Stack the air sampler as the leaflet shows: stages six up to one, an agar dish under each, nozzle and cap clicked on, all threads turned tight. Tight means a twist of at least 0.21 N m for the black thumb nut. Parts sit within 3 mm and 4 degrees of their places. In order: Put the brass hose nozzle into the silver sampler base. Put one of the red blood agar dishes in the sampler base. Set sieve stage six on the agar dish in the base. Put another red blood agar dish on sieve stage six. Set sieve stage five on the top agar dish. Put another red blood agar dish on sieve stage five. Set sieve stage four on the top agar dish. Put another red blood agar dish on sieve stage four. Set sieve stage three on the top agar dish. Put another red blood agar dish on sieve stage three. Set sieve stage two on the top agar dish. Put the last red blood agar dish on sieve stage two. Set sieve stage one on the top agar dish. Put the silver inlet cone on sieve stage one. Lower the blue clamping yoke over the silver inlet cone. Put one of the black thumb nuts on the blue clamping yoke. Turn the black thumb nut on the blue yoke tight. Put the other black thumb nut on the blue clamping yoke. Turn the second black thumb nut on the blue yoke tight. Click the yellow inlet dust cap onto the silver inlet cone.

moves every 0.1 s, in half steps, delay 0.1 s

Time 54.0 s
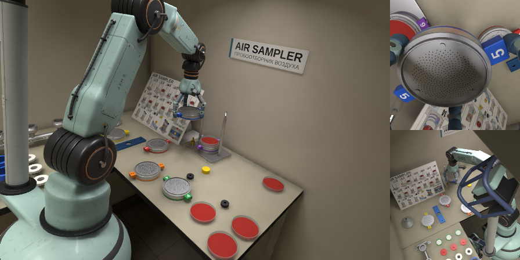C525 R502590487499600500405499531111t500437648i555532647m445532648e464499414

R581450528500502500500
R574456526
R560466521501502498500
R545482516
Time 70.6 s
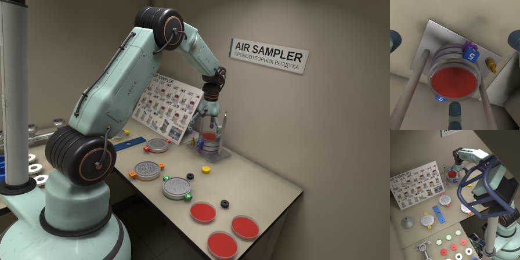C525 R522611479500600500435500576126t500429647i561535647m438535647e476507420

R471522428500464500500
R469522425497462501500
R471522428497462501500
R471522428500464500500
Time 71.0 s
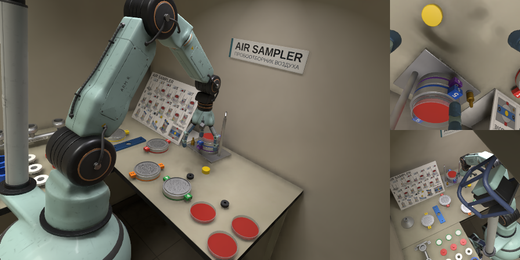C525 R515616462500600500416500554126t500429647i561535647m438535647e471500411

R471522428500464500500
R469522425498462499500
R471522426498462499500
R471522426499462502500
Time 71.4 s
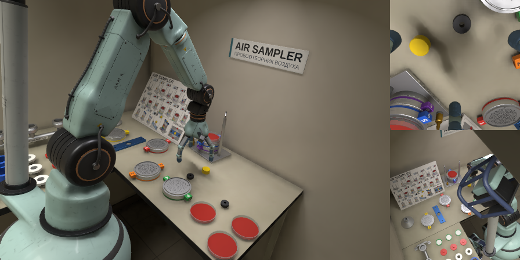C525 R509620448500600500405500532126t500429647i561535647m438535647e467495404

R471522426499462502500
R471522428500462500500
R472522430498464499500
R474520435498468499500
